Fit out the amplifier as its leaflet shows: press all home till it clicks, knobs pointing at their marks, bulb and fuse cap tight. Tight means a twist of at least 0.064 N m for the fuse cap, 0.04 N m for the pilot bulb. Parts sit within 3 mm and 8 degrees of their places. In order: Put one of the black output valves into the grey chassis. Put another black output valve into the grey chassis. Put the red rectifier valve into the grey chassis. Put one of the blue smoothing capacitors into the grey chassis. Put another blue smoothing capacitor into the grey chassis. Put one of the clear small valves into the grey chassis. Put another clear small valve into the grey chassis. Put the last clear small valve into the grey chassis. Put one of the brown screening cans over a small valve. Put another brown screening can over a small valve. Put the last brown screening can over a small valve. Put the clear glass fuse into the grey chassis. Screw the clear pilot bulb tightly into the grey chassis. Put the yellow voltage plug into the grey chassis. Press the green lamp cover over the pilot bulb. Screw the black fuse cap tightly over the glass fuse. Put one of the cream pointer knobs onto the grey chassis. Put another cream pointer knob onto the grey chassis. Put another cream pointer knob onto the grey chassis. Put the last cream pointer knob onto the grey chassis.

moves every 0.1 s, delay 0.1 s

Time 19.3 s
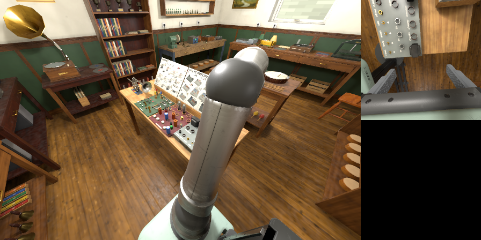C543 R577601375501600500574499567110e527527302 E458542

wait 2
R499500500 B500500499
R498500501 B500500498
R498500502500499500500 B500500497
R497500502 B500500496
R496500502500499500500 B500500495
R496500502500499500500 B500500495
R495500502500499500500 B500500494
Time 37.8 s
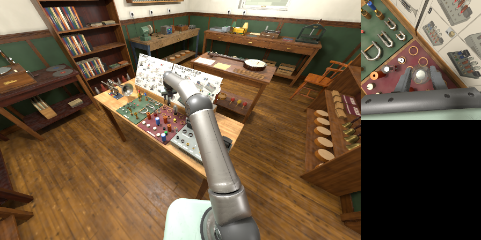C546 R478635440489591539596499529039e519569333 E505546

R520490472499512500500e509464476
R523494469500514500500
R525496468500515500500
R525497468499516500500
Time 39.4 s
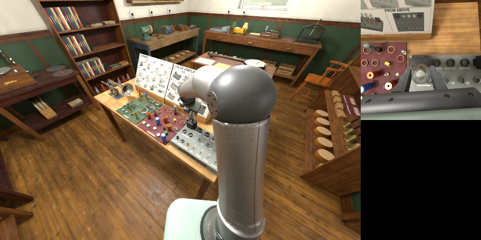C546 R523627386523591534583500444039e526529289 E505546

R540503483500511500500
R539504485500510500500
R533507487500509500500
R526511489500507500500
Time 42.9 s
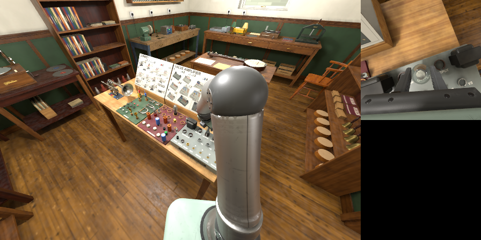C546 R549648376532592524562499422039e527531296 E505546

R500507500
R500507500
R500508500
hold
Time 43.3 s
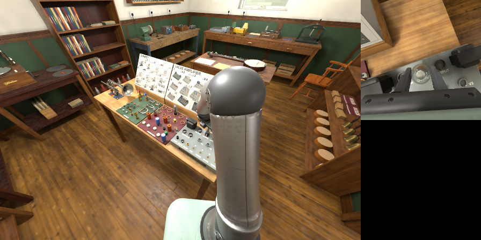C546 R549649376532592524562499422039e526532296 E505546

R500507501
hold
hold
hold
hold
R500505501
R500506501
hold
R500507501
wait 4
R500508501
hold
R501509501
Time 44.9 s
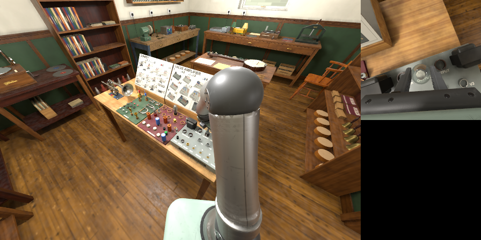C546 R549650376532592524562499422039e526532297 E505546

hold
R501510501
hold
R501511501
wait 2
R501510501
hold
R501508501
R500507501
R500505501
R499503501
R499502500
R499500500
hold
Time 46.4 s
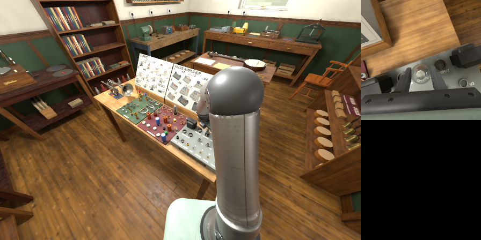C546 R549650376532592524562498422039e526532297 E505546

R499499500
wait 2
R499499500501500501517
hold
R500500500500500500500
hold
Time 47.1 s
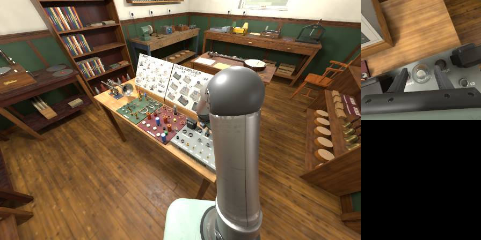C546 R549649376532592525562500422056e526532296 E505546

R500499500
R500496499
R500492499
R501487499
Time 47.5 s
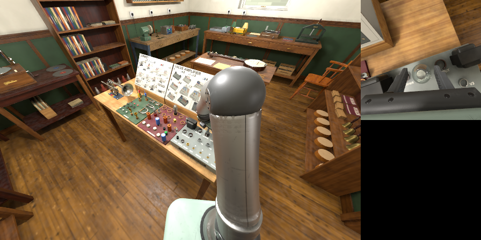C546 R549649376532592524562499422056e526532296 E505546

R501483500
R500479500
R497478501
R493480504
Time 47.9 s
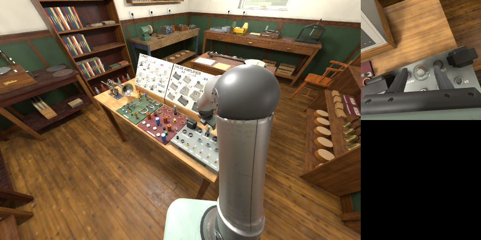C546 R549641375532592524562499422056e529529291 E505546

R487484510
R480488516
R475493521499499500500
R471497526499497501500
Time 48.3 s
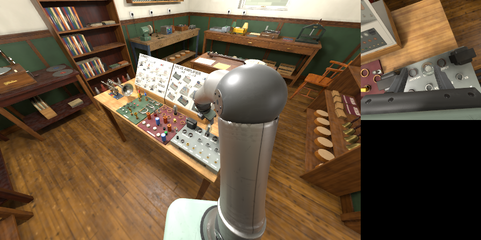C546 R543634379532592524562499422056e528529290 E505546

R470501530499496501500
R470503532499494502500
R471505533498493502500
R472505534498492502500
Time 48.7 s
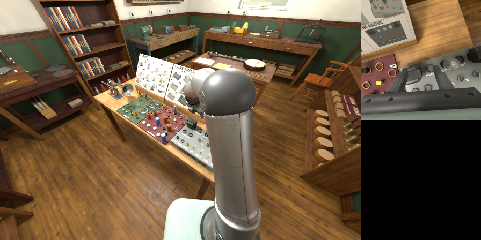C546 R530633392529593524567499426056e523534299 E505546

R471506535498492502500
R473506534498492502500
R473506533499492502500
R473505532499492502500
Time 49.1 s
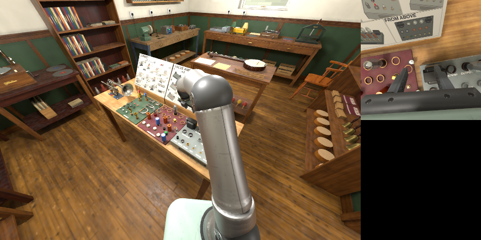C546 R517636407524594524575498434056e520543312 E505546

R473505533498492502500
R473506533498492503500
R473507532498492503500
R475508532499493502500
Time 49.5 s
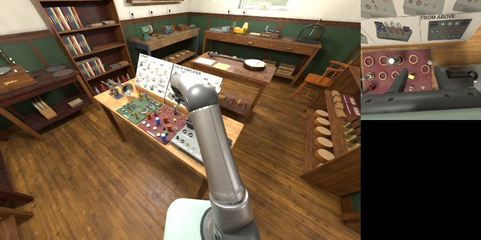C546 R505638422517596523583499444056e517556324 E505546

R477514530499494501500
R480520525500495501500
R485524520500497501500
R491526515
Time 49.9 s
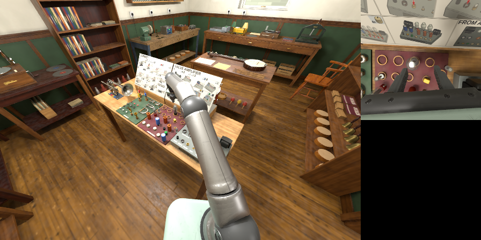C546 R495644434513597522588499452056e514576335 E505546

R495526510
R498523505
R499520502
R499518501
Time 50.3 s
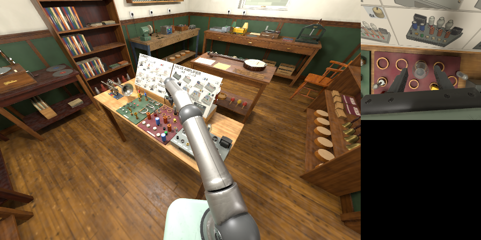C546 R492655439513597522588499453056e512589340 E505546

R499513500
R500509499
R500505499
hold
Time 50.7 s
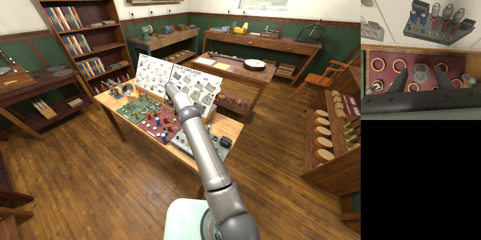C546 R492661439513597522588499453056e512591340 E505546

hold
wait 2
R500500500500500500492
hold
hold
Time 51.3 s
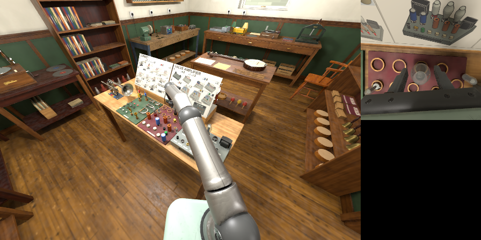C546 R492662439513597523588500453056e512591340 E505546

R500500500500500500492
hold
R501500500500500500492
hold
